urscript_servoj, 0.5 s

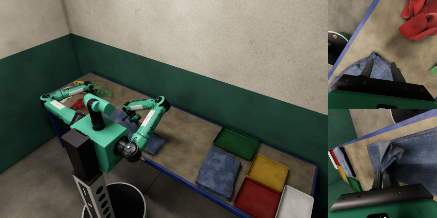R joints 108 -2 -114 101 109 -99 95, 440 -1 151, 0 -59 -81, -1 81 -59, 5. L joints 40 92 -43 103 90 -87 -48, 451 595 140, 0 0 -100, 87 50 0, 50. Torso joints 603. Base. Camera -583 -945 1470, 64 44 -63, 57 -82 0
servoj([1.8900, -0.0394, -1.9830, 1.7586, 1.8953, -1.7325, 1.6500]) # right
rq_move(243) # right
servoj([0.6980, 1.6021, -0.7495, 1.8058, 1.5756, -1.5132, -0.8329]) # left
rq_move(138) # left
set_torso([0.603])
set_base([0.000, 0.000, 0.0000])

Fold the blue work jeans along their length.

servoj([1.7849, -0.2637, -2.0308, 1.5087, 1.8939, -1.7964, 1.6416]) # right
rq_move(245) # right
servoj([0.6975, 1.6018, -0.7498, 1.8068, 1.5754, -1.5121, -0.8318]) # left
set_torso([0.605])
